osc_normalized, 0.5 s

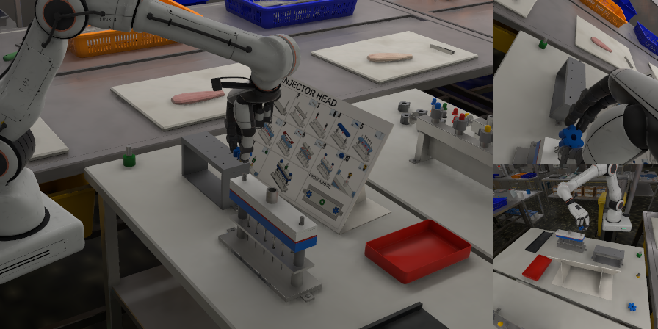R 494 -292 1096, -1 -1 -100, 48 88 -2, 32, tips 22 38 176, 34 90 178, 9 91 178, -14 61 79, -31 59 72. Base. Camera -518 -1332 1811, 62 63 -46, 72 -69 4

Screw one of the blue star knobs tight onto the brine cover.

[0.014, -0.008, -0.043, 0.000, 0.000, 0.000, 0.75, 0.000, 0.000, 0.000, 0.000, 0.000, 0.000, 0.000, 0.000, 0.000, 0.000, 0.000, 0.000, 0.000, 0.000, 0.000, 0.000, 0.000, 0.000]
